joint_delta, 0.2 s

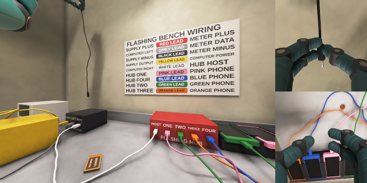R joints 119 74 -68 111 110 -100 -36, 447 -194 214, 0 0 -100, -21 98 0, 21, tips 0 -19 146, 12 19 147, -12 19 147. L joints 125 99 -22 74 -141 83 102, 418 672 710, 78 62 0, -62 78 0, 1, tips 0 10 144, 12 -7 145, -12 -11 147. Torso joints 407. Base. Head 36 0. Camera 172 53 189, 81 59 0, 59 -81 0

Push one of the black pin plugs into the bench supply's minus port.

R500500500500500500500501t500500500i500500500m500500500 L500500500500500500500499t500486493i500509495m500514493 E500500
